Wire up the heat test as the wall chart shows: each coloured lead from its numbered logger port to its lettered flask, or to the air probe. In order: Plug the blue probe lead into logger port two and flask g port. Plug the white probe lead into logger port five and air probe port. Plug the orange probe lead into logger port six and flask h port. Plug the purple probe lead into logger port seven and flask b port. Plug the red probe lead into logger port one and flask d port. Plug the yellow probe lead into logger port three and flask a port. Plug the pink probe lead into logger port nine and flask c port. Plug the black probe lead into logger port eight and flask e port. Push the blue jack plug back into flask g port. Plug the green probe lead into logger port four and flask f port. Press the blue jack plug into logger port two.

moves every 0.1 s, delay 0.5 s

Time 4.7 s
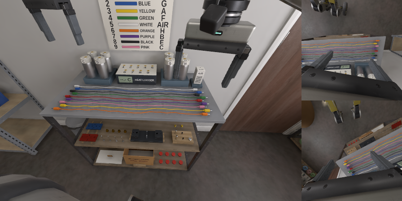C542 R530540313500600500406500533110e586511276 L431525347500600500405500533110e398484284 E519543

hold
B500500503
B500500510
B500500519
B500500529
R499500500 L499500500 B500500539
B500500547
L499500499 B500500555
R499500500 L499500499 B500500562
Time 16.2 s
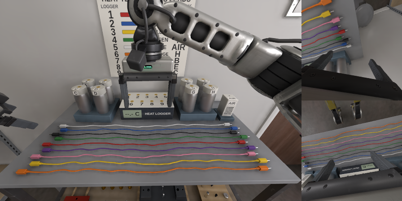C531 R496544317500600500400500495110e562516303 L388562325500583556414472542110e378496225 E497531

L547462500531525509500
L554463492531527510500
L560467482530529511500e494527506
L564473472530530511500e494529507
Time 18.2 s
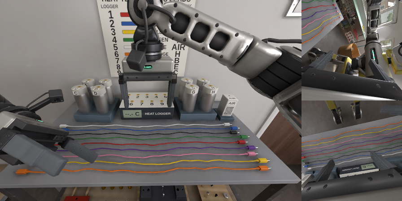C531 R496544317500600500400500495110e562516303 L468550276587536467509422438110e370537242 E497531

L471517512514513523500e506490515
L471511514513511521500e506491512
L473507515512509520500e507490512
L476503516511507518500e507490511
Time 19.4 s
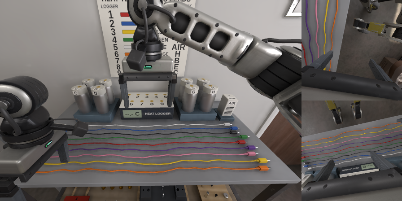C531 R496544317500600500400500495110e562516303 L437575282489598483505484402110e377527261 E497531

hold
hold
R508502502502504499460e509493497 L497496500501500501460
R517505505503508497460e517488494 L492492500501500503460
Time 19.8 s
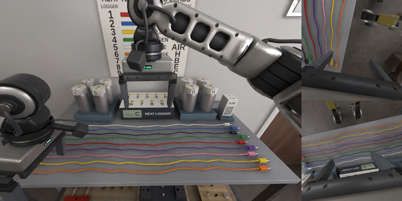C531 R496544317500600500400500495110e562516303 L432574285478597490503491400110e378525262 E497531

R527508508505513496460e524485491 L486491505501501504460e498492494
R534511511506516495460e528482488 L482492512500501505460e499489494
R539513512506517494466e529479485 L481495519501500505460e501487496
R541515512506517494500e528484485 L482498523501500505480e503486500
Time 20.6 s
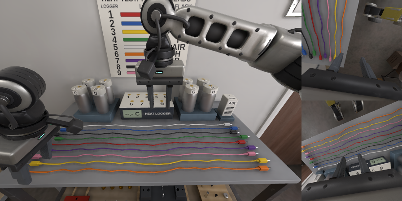C531 R507548320506600507401505513030e572510300 L427571288472596492503492400036e378522260 E497531

R544514512507517494500 L485504526501500505500
R543514513506517494500 L487505527501500505500
R543514513506517494500 L488505527502501505500
R543515513506517494500 L489506527502501506500
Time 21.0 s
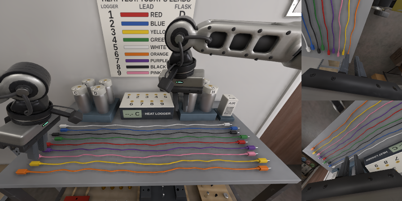C531 R523554325516598512407511535016e583507294 L420571297466594493503494400016e379517261 E497531

R542515513506516494500 L488506527501501506500
R542515513507516493500 L488506527501501505500
R542515512507517493500 L487506526501501505500
R541516512506517494500 L487507526501501505500
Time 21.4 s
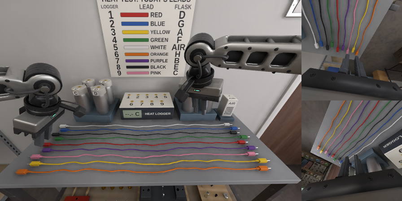C531 R544561331529594516422514561016e593510290 L413572310457590494503495400016e382516266 E497531

R541518512506517494500 L488509526502501505500
R541519512507517494500e506508497 L488510526502500506500
R540520512507516494500e503507499 L489512525501500506500
R537520512507516494500 L490514524501501505500e515504515
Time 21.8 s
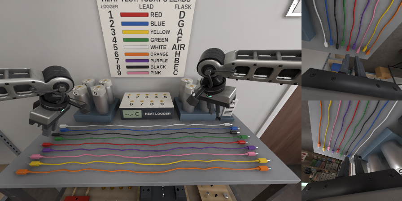C531 R563567337542589516441513580016e599514287 L407575321450587496502497400016e386516271 E497531

R530522509507516494500 L492516520501501505500
R523522506506515494500 L495515515501501505500
R513519503504511496500 L498513509501501503500
R506514500503506498500 L499510505501500502500e503508504
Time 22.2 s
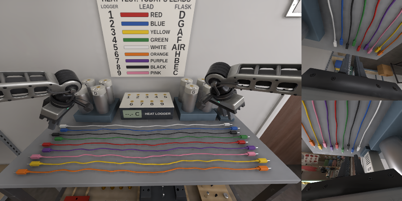C531 R581575342553584511465510593016e602518285 L402579333443582498502499400016e391518277 E497531

R502507499 L500505502501500501500e500506501
Le499503500
R500500500500500500500
hold
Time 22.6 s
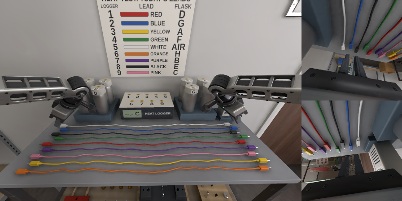C531 R594584346562578505489502599016e602522287 L398585341437578499501499400016e397520283 E497531

hold
R499500500
hold
hold
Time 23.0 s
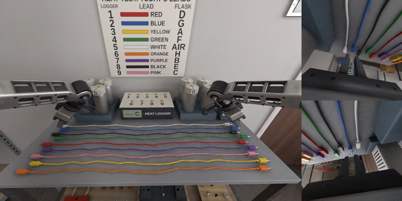C531 R596588346564577504494500600016e601524288 L398587343436576500501500400016e398523285 E497531

R499507501500501500500 L500508500
R498513501499502500500 L499515501499499500500
R498515501499502500500 L500517501
R499514501 L501513501
R500509500 L501509500
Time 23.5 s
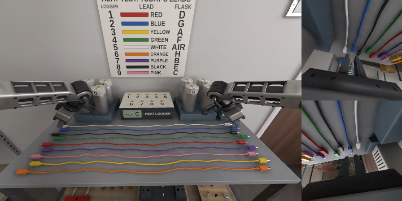C531 R596588346564577504495500600016e601524288 L398588343436577500501500400016e397523285 E497531

R500505500 L500505500
hold
L500500500
R500500500500500500484 L500500500500500500484
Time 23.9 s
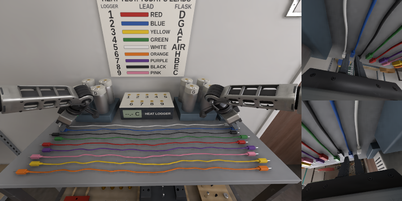C531 R595593346564577501497501600016e599526290 L398593343436577498502499400016e399526286 E497531

hold
hold
hold
R500499500 L500499500
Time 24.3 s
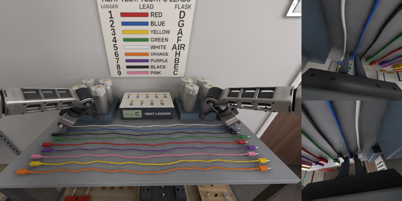C531 R595595346564577501497501600016e599528290 L398595343436576499502500400016e399527286 E497531

R499495499501500501500 L502494498501499499500
R497489498502501503500 L504487496502498497500
R495482497504504507500 L508477495504497493500
R493476496505507511500 L512469494506494488500
R491471497507508514500 L519463494507492486500
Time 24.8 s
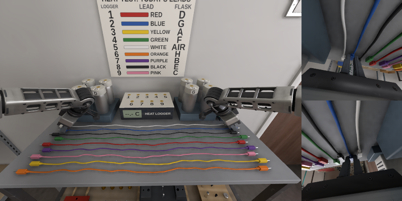C531 R595595346564577501497501600011e599528290 L398595343436576499502499400011e399527286 E497531

R488469498507508516500 L526463495508492485500
R486469501507508516500 L532466497508493485500
R485470503507508515500 L535470499508492485500
R484471506508508515500 L538475502507492485500
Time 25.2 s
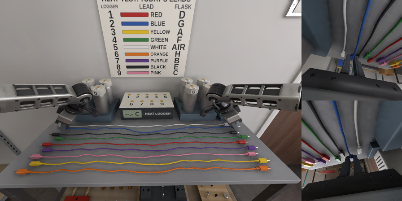C531 R594591345560580503499497600011e601526288 L400590342440580500504503400011e396524284 E497531

R482473508508508515500 L540479504508492485500
R481474509507508515500 L542483506508492485500
R481476509507508516500 L542484508508492485500e507494504
R481476511508508516500 L541486512508492485500e508495505
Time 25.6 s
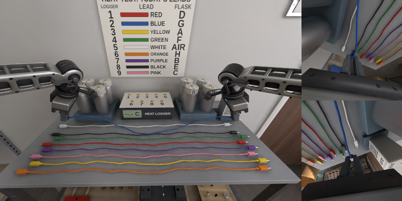C531 R589578345541591505513488598011e607521282 L411574340458591504517512402011e392518279 E497531

R482476512508508515500 L539488516508493484500
R481477513508508515500 L536491521508493484500
R481479512507508516500 L534492525509492485500
R482481512507508516500 L532493528509492485500
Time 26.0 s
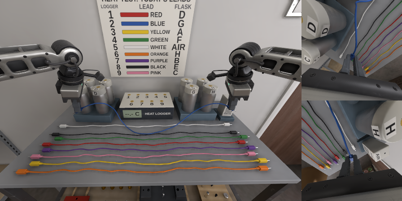C531 R582566348521597512528482594011e608519280 L428564341478597512532518407011e394516280 E497531

R481481513508508515500 L529494531509492485500
R480481513508508515500e501497498 L526497534508492485500
R479482513508508515500 L525499536509492485500
R480483514508508516500 L524501537509493485500
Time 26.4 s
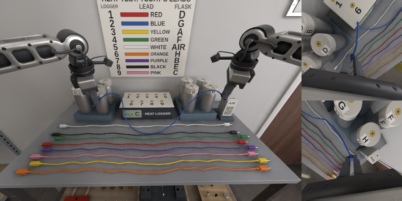C531 R573555353501597522544480588011e608517279 L445559348499598522547519414011e398515283 E497531

R480484514508508516500 L523502537509493485500
R480485515508508515500 L522504537509492485500
R479487515508508515500 L522505536509492485500
R482495516508508516500 L520508535509492485500
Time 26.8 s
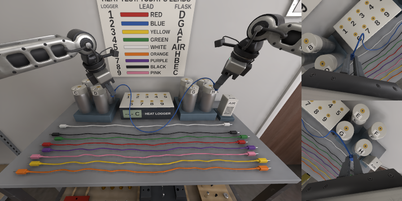C531 R565547358482592534558482579011e608517279 L458556361517592534561517423011e403517287 E497531

R486504516507507515500 L518511532509492485500
R489509514506506512500 L515514526507494488500
R492511511505505509500 L510517520505495491500
R495510508 L507515514503497495500
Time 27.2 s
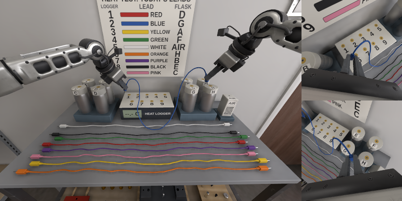C531 R557541363468583546570488571011e609518279 L467557375530583546572512431011e410523292 E497531

R496507506501501502500 L506511509
L503505504
R500501501
hold
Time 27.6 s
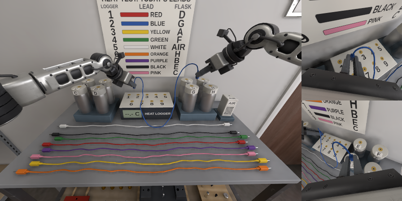C531 R550540370457569558579497562011e610522279 L475561389541569560581503441011e416531296 E497531

hold
hold
hold
R498501498 L501502498
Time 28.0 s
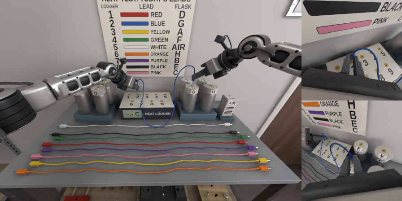C531 R548543374455564562581500558011e610524280 L479566395543564563583500444011e420534297 E497531

R496503497 L502503497
R497505497 L502505498
R499507499 L501507499
R500509500 L501508500
R499510500 L500509500
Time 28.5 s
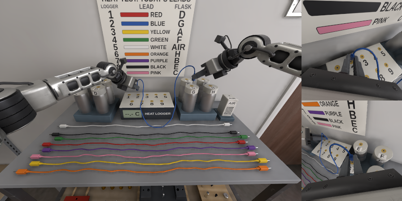C531 R548543374455564562581500558011e610524280 L479566395543564563583500444011e419534297 E497531

R500510500 L500511500
R500514500 L499514500
R500518500 L499517501
R500520501 L500518501
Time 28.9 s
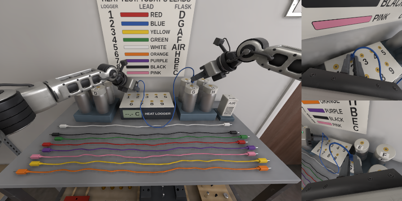C531 R547546373455564562581500558011e610525279 L479569394543564563583500444011e419535297 E497531

R500519501 L500517501
R500515501 L500512501
R500509501496499498500 L500506501498500502500
R500503501 L500500501
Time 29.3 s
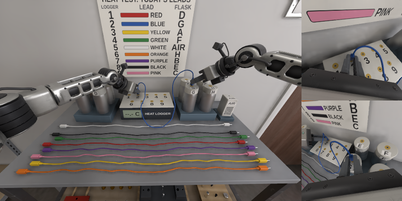C531 R547548373455563563581500558011e611526279 L479572394544564564583500444011e419537297 E497531

R500502501 L500499501
hold
hold
hold
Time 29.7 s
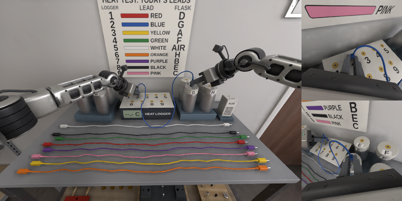C531 R547550373454562564581500558011e611527279 L479573394544562565583500444011e419538297 E497531

hold
L500498501
hold
hold
R500502500500500499514 L499498501501500500515
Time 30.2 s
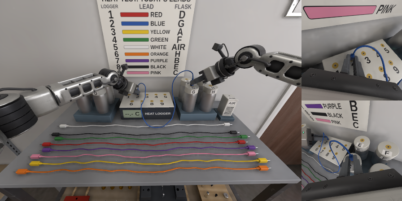C531 R547549373454564562581500559011e611527279 L479573394543564564583500444011e419537297 E497531

R500502500500500499511 L499498501501500500513
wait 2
R501498498 L499499497
R503495495 L496493494
R507491491499499499500 L492485488499501502500e485487495
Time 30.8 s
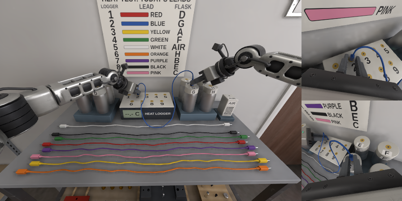C531 R547550373455564562581500559011e611527279 L479573394543564564583500444022e419537297 E497531

R511489487498497495500 L487478482498503505500e482481493
R514488482496495491500 L483476475496506509500
R516489479495493488500e503487493 L480479469495508512500
R518492478495491486500 L479483465494509514500
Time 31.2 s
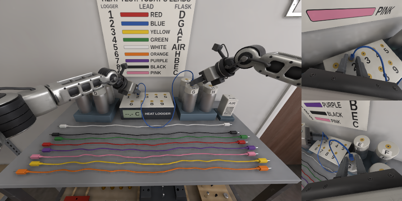C531 R547550372455564562581500559022e611527279 L479572393543564564583501444024e418537296 E497531

R518495479494491485500 L478488462494510515500
R518498479494491485500 L477492462494510516500
R518500479494491484500 L475495462494509516500
R518503479494491485500 L476496462494509516500
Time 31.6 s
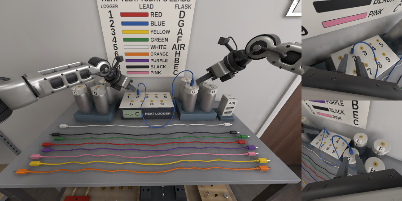C531 R552545366458571557577495563022e613524276 L473563384540570559579506439024e411530293 E497531

R518505480494491485500 L476497462493510515500
R519508482494492485500 L476497462493510515500
R519510485494492485500 L475498463494509515500e486489485
R520514488494491485500 L473500465494509516500e487489485
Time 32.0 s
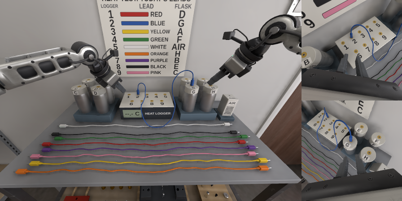C531 R560543356468583546565484574022e614520273 L463557369530582548567518428024e402523288 E497531

R520517490495491485500 L470501467493510516500
R520519493495491485500 L467503472493510515500
R519519497494491485500 L463505477494509515500
R517520500494492485500 L460507484494509516500
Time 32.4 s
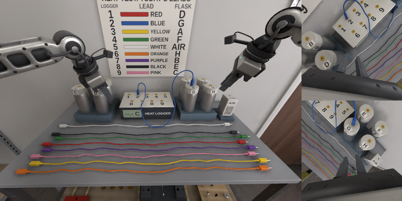C531 R568545348483592535551478583022e614518272 L453556352516591538552524418024e395518281 E497531

R516522502494492485500 L457509491494509516500
R515523503495491485500 L457511498494509515500
R514523504495491485500 L458512504494509515500
R513524504494491485500 L459513509494509516500
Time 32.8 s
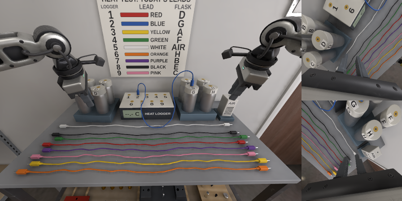C531 R577553344500596526533475591022e615519271 L439557339500596528534527410024e389515275 E497531

R511525506494491485500 L460515511494509516500e502500502
R509525506495491485500e490501512 L462519512494509515500
R508525507495491485500 L465522513495510515500
R507524508495492485500 L470526514495510515500
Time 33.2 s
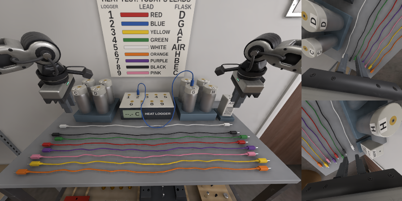C531 R583562345519596520516477596022e613520274 L421561336481596522515524404024e385516270 E497531

R506525508495492485500 L476530515495509515500
R504523507495491485500 L482531515495509515500
R503520507495491486500 L488530513495509515500
R501516506496493489500 L494525510496507512500
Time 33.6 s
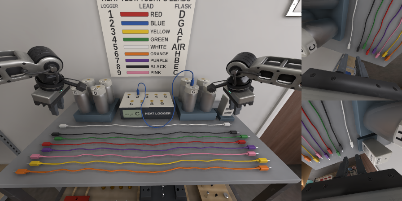C531 R588572347535592515500484599022e609521279 L406567340465592517499518402024e385517271 E497531

R501512504497495492500 L498518506498505508500
R501507502 L500511503499503504500
hold
R500500500500500500500
